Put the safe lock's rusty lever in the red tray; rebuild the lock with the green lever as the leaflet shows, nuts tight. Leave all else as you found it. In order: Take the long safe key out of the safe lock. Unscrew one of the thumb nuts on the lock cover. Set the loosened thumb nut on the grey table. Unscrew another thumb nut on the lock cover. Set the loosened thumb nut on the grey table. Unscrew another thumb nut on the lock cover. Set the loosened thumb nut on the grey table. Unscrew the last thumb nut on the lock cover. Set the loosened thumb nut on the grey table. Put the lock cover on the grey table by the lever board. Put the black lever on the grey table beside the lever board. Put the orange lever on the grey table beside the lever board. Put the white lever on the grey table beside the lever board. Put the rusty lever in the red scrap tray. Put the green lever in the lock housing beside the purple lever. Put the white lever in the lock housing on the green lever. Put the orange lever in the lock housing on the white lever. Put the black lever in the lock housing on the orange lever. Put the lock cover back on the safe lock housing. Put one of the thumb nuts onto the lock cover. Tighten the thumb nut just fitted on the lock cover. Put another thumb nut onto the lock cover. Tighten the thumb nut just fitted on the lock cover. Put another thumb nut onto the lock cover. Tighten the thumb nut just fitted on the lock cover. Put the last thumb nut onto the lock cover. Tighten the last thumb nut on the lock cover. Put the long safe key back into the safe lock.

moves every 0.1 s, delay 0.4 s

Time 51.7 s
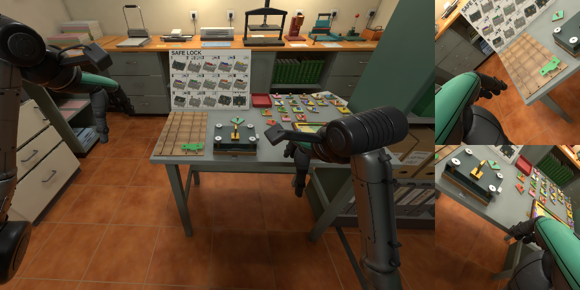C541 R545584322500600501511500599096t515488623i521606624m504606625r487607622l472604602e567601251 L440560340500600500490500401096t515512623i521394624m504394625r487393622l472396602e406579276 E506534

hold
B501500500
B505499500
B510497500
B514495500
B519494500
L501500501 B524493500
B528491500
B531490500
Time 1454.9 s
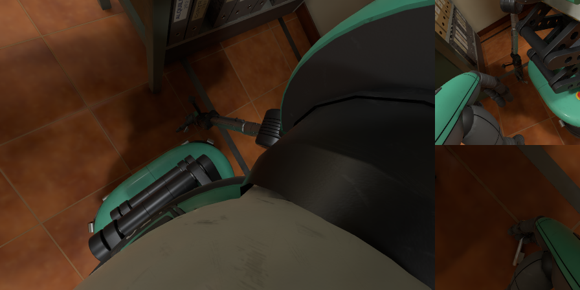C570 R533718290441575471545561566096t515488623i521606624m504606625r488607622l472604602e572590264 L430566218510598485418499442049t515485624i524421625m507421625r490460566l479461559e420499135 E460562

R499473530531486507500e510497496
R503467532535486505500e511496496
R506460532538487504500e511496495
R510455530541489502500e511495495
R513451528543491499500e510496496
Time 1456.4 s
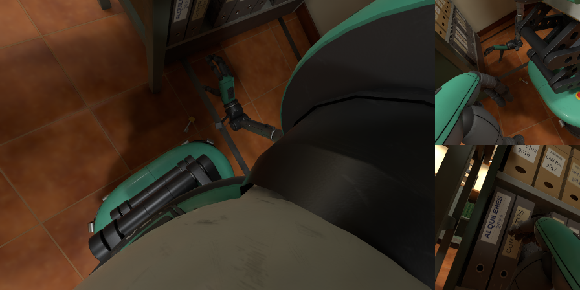C570 R548657328443541571491411545096t515488623i521606624m504606625r488607622l472604602e588583256 L430566218510598485418499442049t515485624i524421625m507421625r490460566l479461559e420499135 E460562

R505491499507502500500
R502497500
hold
hold
hold
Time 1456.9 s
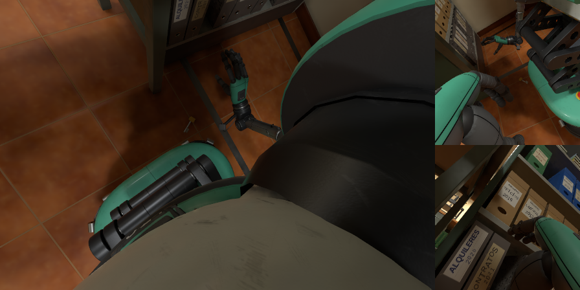C570 R554645327449521584489402518096t515488623i521606624m504606625r488607622l472604602e590582256 L430566218510598485418499442049t515485624i524421625m507421625r490460566l479461559e420499135 E460562

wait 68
Rt505502501i500504499m500501500
Rt527519503i504516493m500511498r499504499l499501500
Rt552553492i508529482m501526492r496517493l495505497
Rt549582471i511533473m501538482r493528484l488510492
Rt524578463i509523479m501538475r492528481l486515486
Rr493523479l485513486
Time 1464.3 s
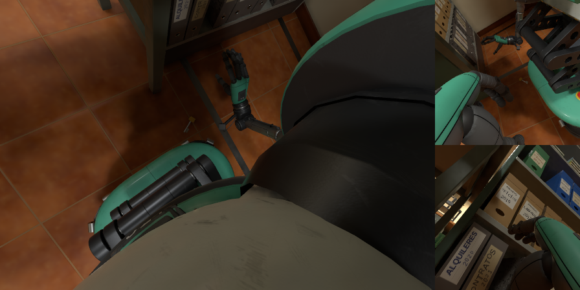C570 R554644327449520584490402517096t525492624i522611622m504609625r488608622l472604602e589582256 L430566218510598485418499442049t515485624i524421625m507421625r490460566l479461559e420499135 E460562

Rt497518488i502507492r496513486
Rt495507496l494506491
Rt497504498
R499500500499500500500
R496503500497498501500r500501500
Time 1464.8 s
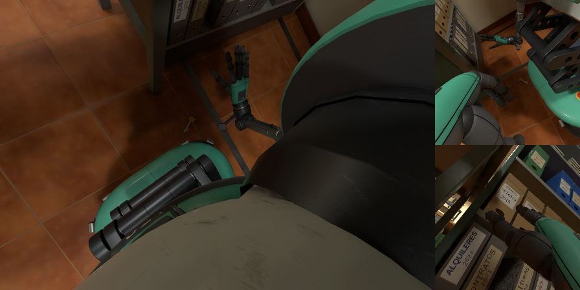C570 R554644327449520584490402517051t572584589i534643597m505657598r477646596l453621587e589582256 L430566218510598485418499442049t515485624i524421625m507421625r490460566l479461559e420499135 E460562

R492509500492496503500
R487516501486494504500
R481522501481492506500e496503498
R477527500476491508500e494504497
R474533497470491510500e494504498
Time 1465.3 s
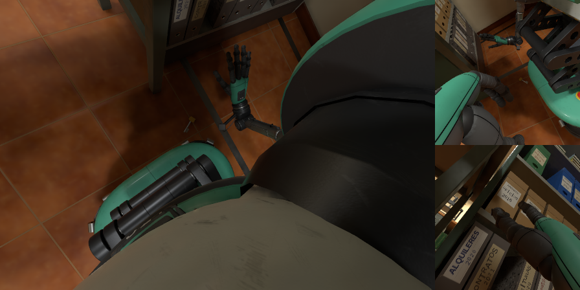C570 R552646327446524581491403522049t569588587i534646593m505657598r477648593l451624582e589582256 L430566218510598485418499442049t515485624i524421625m507421625r490460566l479461559e420499135 E460562

R471536495465491511500e494503500
R470540492461493511500e493503500
R469542489458496511500e492504500
R471544486456499511500e491505499
R474544484455503509500e491505499
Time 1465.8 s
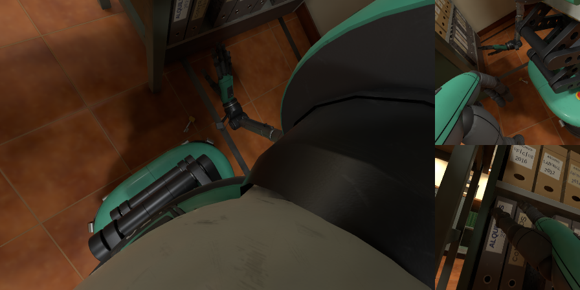C570 R539663325430547554498423564049t569588587i534646593m505657598r477648593l451624582e586584256 L430566218510598485418499442049t515485624i524421625m507421625r490460566l479461559e420498135 E460562

R478543482454507507500e492504500
R481540481455511504500e491503500
R486538481457514501500e490504500
R491535481461517499500e490504500
R496532482464520496500e491504500
